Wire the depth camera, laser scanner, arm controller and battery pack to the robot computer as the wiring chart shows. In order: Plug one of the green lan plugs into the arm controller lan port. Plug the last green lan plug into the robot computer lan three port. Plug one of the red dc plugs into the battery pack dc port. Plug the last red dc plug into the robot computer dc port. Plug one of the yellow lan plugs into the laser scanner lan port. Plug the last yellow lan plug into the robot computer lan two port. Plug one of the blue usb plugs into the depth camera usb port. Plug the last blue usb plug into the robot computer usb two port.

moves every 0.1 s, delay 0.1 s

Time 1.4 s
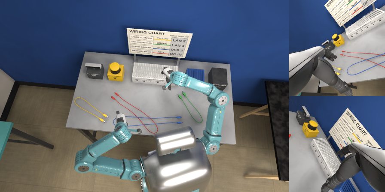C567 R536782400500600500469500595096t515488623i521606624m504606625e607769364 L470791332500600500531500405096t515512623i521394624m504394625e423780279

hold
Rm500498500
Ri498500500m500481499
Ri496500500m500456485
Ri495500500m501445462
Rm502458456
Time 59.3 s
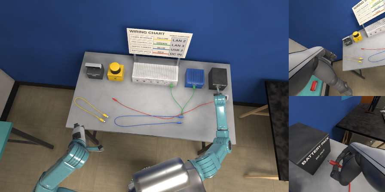C567 R637849406477581554597526502001t518535606i519556608m507545563e619813305 L433735299500600500541500409096t515512623i521394624m504394625e399732242

R500500506t502508497i502492495
Rt501505498i500495496
R500500500
hold
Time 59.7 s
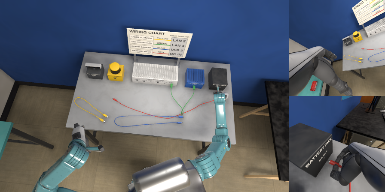C567 R638849408477581554597526502001t518535606i519557608m507545563e618812309 L433735299500600500541500409096t515512623i521394624m504394625e399732242

Ri501494497
hold
hold
R499500500
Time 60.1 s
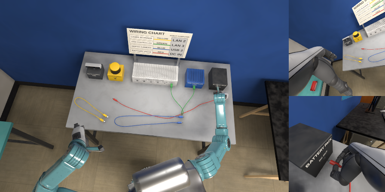C567 R638849408477581554597526502001t518535606i518557608m507545563e618812309 L433735299500600500541500409096t515512623i521394624m504394625e399732242

hold
hold
hold
R500500502498502500500
R500500504495504500500
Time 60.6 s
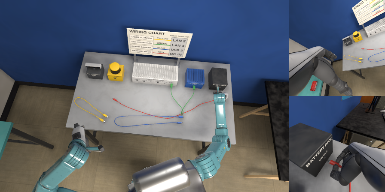C567 R637849408477581554597526502001t518535606i518557608m507545563e618812309 L433735299500600500541500409096t515512623i521394624m504394625e399732242

R501499505494505501500
R501499504494504501500
R501499504
R501499504
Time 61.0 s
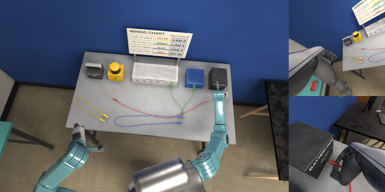C567 R638849409479585549596527494001t518535606i518557608m507545563e615809314 L433735299500600500541500409096t515512623i521394624m504394625e399732242

R501500504
R500500503500501500500
R499500503499502500500
R499500503498503500500
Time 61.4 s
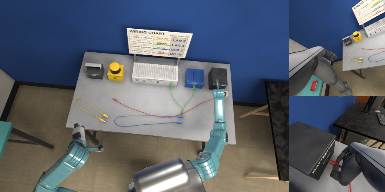C567 R638849411480585548596527493001t518535606i518557608m507545563e614808317 L433735299500600500541500409096t515512623i521394624m504394625e399732242

R499500503502504499500
R499502503506503499500i501494496
R501502503506498500500t502507497i502493495
R502501503504493500500t502508497i502491495
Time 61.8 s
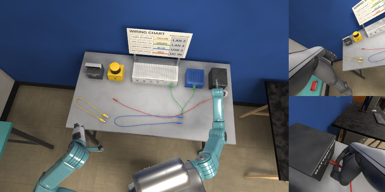C567 R638849412483584551596526489001t518535606i518557608m507545563e613808317 L433735299500600500541500409096t515512623i521394624m504394625e399732242

R502499503499495500500t502509496i502490494
R500497503495499500500t502510495i502489493
R499497503495501500500t502512495i502488493
hold
